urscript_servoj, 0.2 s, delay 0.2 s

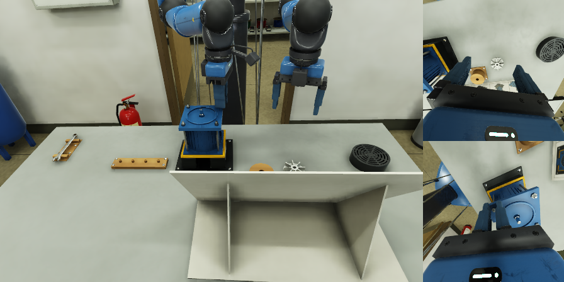R joints -28 7 98 0 -105 132, 427 -27 171, 0 0 -100, 97 -23 0, 15. L joints -7 5 101 0 -105 -13, 460 171 169, 0 0 -100, 34 94 0, 94. Torso joints 840. Camera 1042 -4 525, -78 -7 -63, -5 100 -6
servoj([-0.4974, 0.1155, 1.7167, 0.0015, -1.8320, 2.3002]) # right
rq_move(214) # right
servoj([-0.1166, 0.0799, 1.7543, 0.0009, -1.8344, -0.2276]) # left
rq_move(0) # left
set_torso([0.840])

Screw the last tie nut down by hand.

servoj([-0.5009, 0.1071, 1.7282, 0.0011, -1.8359, 1.8908]) # right
